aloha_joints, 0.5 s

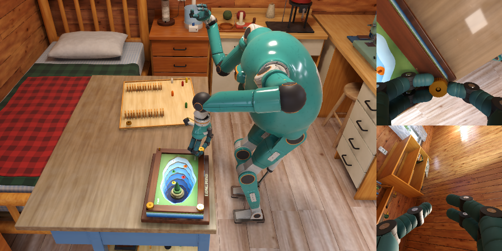R joints 45 24 67 114 -56 83 96, 381 -382 1189, 40 73 56, -88 12 47, 20, tips 0 -20 145, 12 18 147, -12 18 147. L joints 77 119 -66 125 -75 71 -101, 346 437 903, -1 0 -100, -61 -79 1, 16, tips 0 18 130, 12 -15 131, -12 -16 130. Torso joints 415. Base. Camera 375 1360 1765, 2 -78 -62, -100 -3 0
[1.347, 2.078, -1.150, 2.176, -1.310, 1.240, -1.760, 0.13, 0.000, 0.018, 0.130, 0.012, -0.015, 0.131, -0.012, -0.016, 0.130, 0.778, 0.413, 1.162, 1.997, -0.981, 1.455, 1.679, 0.16, 0.000, -0.020, 0.145, 0.012, 0.018, 0.147, -0.012, 0.018, 0.147, 0.415, 0.000, 0.000, 0.000]

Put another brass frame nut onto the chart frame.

[1.334, 2.081, -1.139, 2.179, -1.310, 1.240, -2.775, 0.13, 0.000, 0.019, 0.130, 0.012, -0.016, 0.131, -0.012, -0.017, 0.130, 0.778, 0.413, 1.163, 1.997, -0.980, 1.455, 1.680, 0.16, 0.000, -0.020, 0.145, 0.012, 0.018, 0.147, -0.012, 0.018, 0.147, 0.414, 0.000, 0.000, 0.000]
